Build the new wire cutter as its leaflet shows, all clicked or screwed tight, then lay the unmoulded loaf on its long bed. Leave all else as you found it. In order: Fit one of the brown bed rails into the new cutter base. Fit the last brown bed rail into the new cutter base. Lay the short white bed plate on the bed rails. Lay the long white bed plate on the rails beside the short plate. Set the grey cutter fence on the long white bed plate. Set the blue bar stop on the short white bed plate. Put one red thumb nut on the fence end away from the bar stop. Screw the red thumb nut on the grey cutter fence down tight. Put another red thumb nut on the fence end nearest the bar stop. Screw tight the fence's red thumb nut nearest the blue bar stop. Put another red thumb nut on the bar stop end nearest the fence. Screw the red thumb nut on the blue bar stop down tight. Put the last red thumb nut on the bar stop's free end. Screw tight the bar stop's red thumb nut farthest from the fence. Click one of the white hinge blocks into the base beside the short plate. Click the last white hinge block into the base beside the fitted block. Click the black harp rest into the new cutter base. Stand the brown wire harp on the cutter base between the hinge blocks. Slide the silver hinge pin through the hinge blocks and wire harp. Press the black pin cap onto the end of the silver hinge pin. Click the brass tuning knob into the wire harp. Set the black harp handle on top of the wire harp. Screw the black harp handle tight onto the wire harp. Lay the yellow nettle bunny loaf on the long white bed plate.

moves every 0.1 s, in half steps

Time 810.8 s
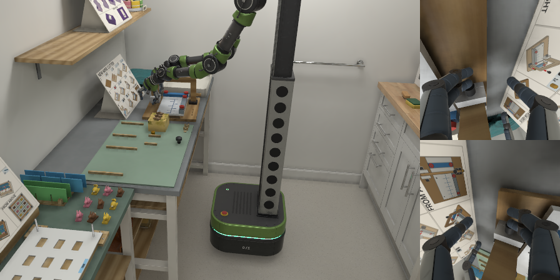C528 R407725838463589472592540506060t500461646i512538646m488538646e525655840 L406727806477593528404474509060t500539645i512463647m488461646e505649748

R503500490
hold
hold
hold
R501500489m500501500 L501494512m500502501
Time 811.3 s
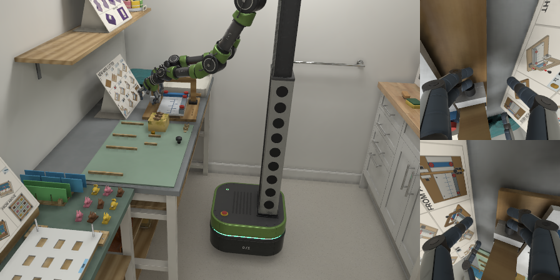C528 R407725838463589472592540506060t500461646i512538646m488537646e525656840 L406727807478593528404474510060t500539645i512463647m488462646e505649748

R500500487 L500494513
hold
hold
Rm500499501
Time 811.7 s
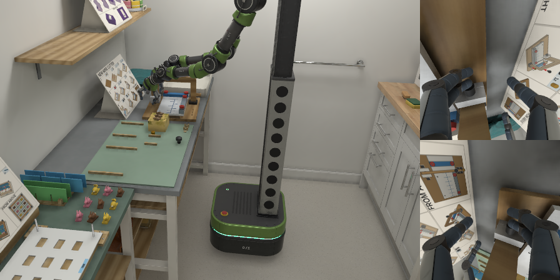C528 R407724838463589472591540507061t500461646i512538646m488539646e524655840 L406727807478593528404474510060t500539645i512463647m488461646e505649748

Lm500503501
Rm500498501
hold
R503502486
R504504484m500498501 L501494516
R503504481m500497501 Lm500504501
hold
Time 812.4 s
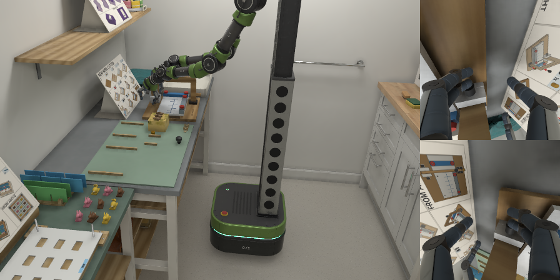C528 R407724838463589473591540507060t500461646i512538646m488539646e524655840 L406727807478594527404474511060t500539645i512463647m488461646e504648748

hold
R503504481 L500494518
R502504479 L501494521
hold
L501494521
R502506479m500497501 Lm500505501
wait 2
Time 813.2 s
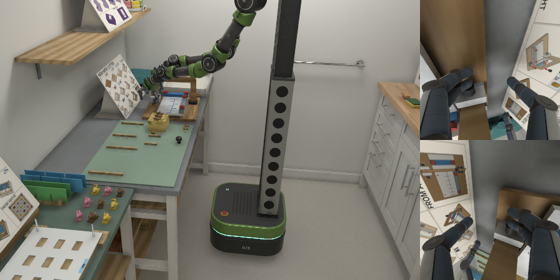C528 R407724838464589473591540508060t500461646i512538646m488539646e524655840 L405727807478594527404474512060t500539645i512463647m488461646e504648748

R503506477 L500492522
R502506474 L499492524
hold
Lm500506501
Rm500496501
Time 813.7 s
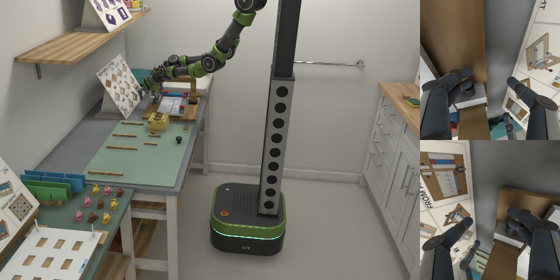C528 R407725838464589474591540509061t500461646i512538646m488540647e524655840 L405727807479594527404475513060t500539645i512463647m488460647e503648749

Lm500507501
hold
Rm500494501
Rm500493500 Lm500507501
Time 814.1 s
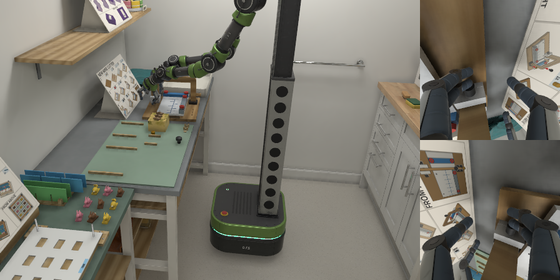C528 R406725837464589473591540509062t500461646i512538646m488541647e524655840 L405727807478594527404474512060t500539645i512463647m488462647e504648749

Rm500492500 L502488519
R503502481
R502502483m500492500 L502490514m500506500
R503502486m500491500 L501492512
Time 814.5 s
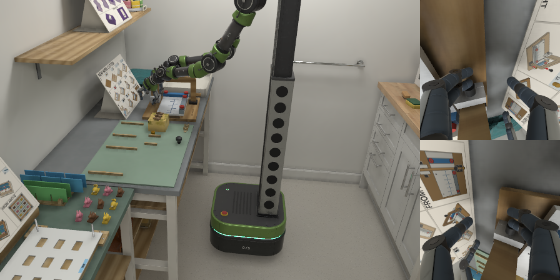C528 R407725837464589473591540509061t500461646i512538646m488540647e524655840 L405727807478594528404474512059t500539645i512463647m488462647e504648748

R503500490 L502494510
R502500492 L501494507
R501500494 L500496504
R500498496m500492499 L501496503
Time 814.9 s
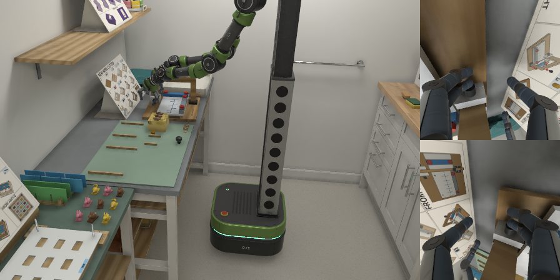C528 R407725838464589472592540507060t500461646i512538646m488538647e524655840 L405728807478593528404474511059t500539645i512463647m488463647e504648748

R499498497 L502496501m500505500
R499498497 L500498500
R499498497 L500498500
Lm500504500
Rm500494499
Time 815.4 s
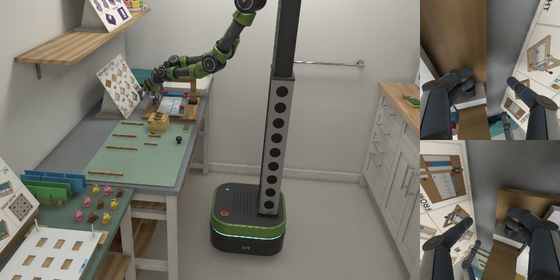C528 R407725838464589472592540506060t500461646i512538646m488537647e524655840 L406728807477593529404474509059t500539645i512463647m488463647e504649748

hold
Lm500503500
R499496497m500495500
R498496499t500501500i500499500m500497500
R498496504t500507499i500495500m500494500 L501496498
R501498507498500499500t500515497i500489498m500488498 Lm500503500
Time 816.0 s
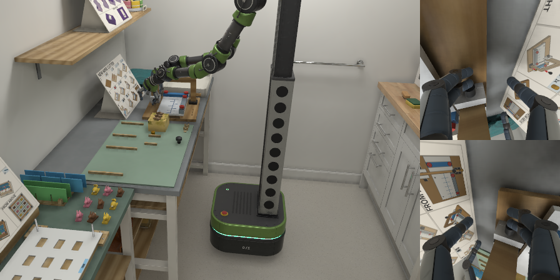C528 R407725838464589471592540506057t500462645i512537647m488537647e524655840 L405728807477593529404474509059t500539645i512463647m488463647e505649748

R504500509496496495500t500527493i500479496m500478496 L500498496m500502500
R511502510494488490500t500536485i500470491m500469491 L500498496
R514504507492482485500t500531486i500472491m500472491
R519506503491476482500t500488507i500507504m500506504 L502498496
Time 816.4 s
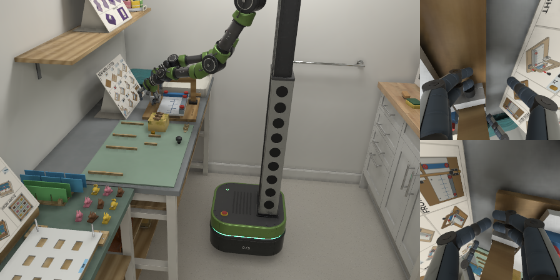C528 R408726840469589467593536509000t500498633i512508639m488507640e522654842 L405728806477593529404474508059t500539645i512463647m488464647e505649748

R520508501490474479500t500482511i500512507m500513507 Lm500501500
R522508498491472478500 Lm500500499
R519508498491472478500t500493503
R520508497491472478500 Lm500499500
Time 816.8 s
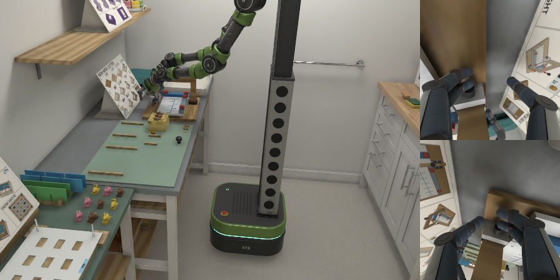C528 R411728839486590458594525522022t500481644i512520646m488520646e514651845 L405728806477593529404474508058t500539645i512463647m488464646e505649747

R520508497490474479500 Lm500498500
R519506494491476482500m500499500
R514502489494482486500t500504499i500497499m500497499
R508498484t500501500i500500501m500499500
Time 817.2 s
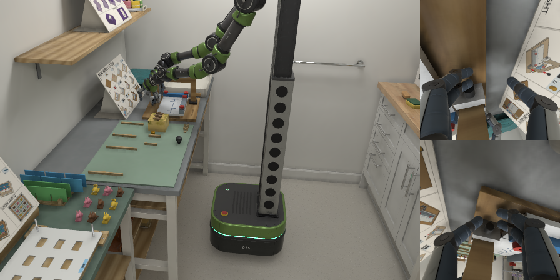C528 R414729839502588453593516534023t500479645i512519646m488519646e505645849 L405728806477593529404474508059t500539645i512463647m488462646e505649747

R505498482m500501500
R503498481i500501501
R503498481
R503496481
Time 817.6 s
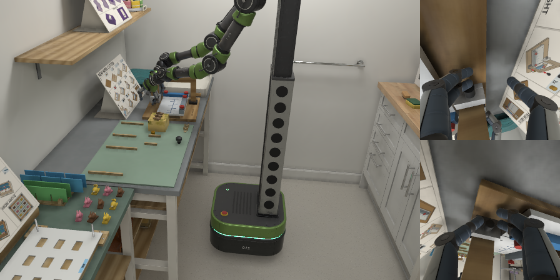C528 R415729836504588453592515536022t500480645i512520647m488520646e504644848 L405728806477593529404473508059t500539645i512463647m488462646e505649747

hold
R502498492
hold
Rm500500501
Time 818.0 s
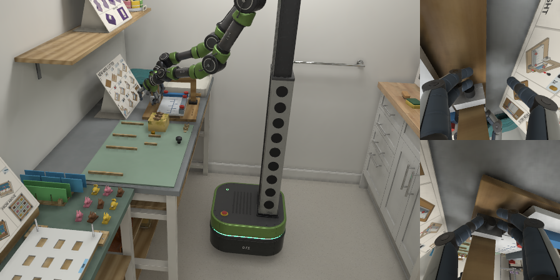C528 R414729834504588453592515536022t500480645i512520647m488520647e504645847 L405728806477593529404474508059t500539645i512463647m488462646e505649747

hold
Rt500501501i500497500m500499501
Rt500504501i500494500m500494500
Rt500504500
Rt500501499i500498499m500498499
Rt500503499i500498499m500498499
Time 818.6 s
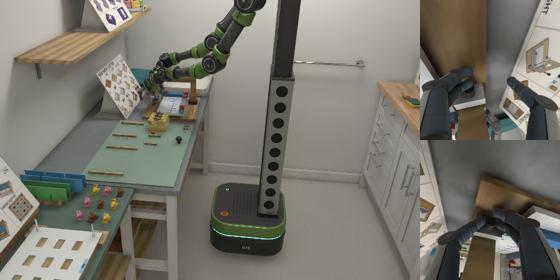C528 R414729834504588453592515536015t500484645i512515647m488516647e504645847 L405728806477593529404474508059t500539645i512463647m488462646e505649747

Rm500498499
Rt500502500
hold
hold
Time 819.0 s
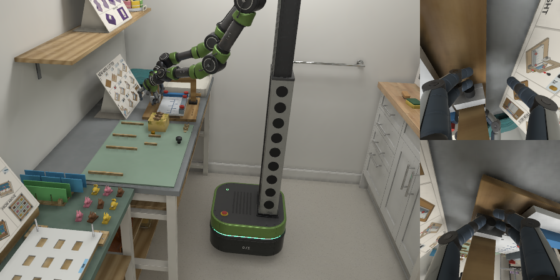C528 R414729834504588453592515536013t500485645i512514646m488516647e504645847 L405728806477593529404474508059t500539645i512463647m488462646e505649747

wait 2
R502496501
R504496502
R503498504
R503498504
